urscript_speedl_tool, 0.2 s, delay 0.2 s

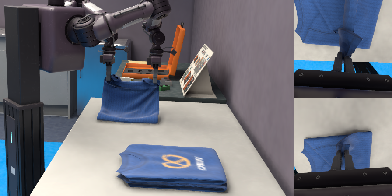R 59 413 1904, 0 100 -8, -2 -8 -100, 8. L -172 411 1910, 0 100 -8, -2 -8 -100, 5. Base. Camera 1387, 1 26 97, 100 -4 0

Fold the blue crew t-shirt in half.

speedl(in_tool([-0.002, -0.031, 0.039, -0.08, 0.00, 0.02]), a=5) # right
rq_move(244) # right
speedl(in_tool([-0.001, -0.036, 0.040, -0.10, 0.00, 0.02]), a=5) # left
rq_move(255) # left
set_base([0.000, 0.000, 0.00])
